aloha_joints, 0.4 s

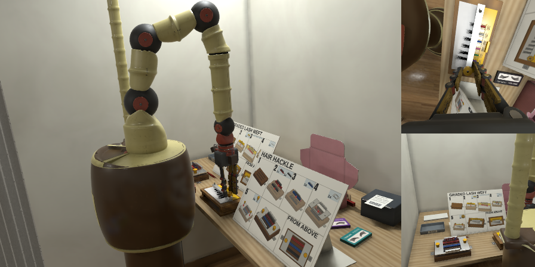R joints 3 11 51 116 47 0 13, 344 -16 88, 0 0 -100, 90 44 1, 31. Torso joints 344. Base. Camera 31 -1217 662, 17 95 -25, 98 -20 -9
[0.057, 0.199, 0.898, 2.032, 0.827, 0.005, 0.231, 0.24, 0.344, 0.000, 0.000, 0.000]

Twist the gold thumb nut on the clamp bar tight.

[0.061, 0.206, 0.890, 2.032, 0.377, 0.011, -0.195, 0.00, 0.344, 0.000, 0.000, 0.000]
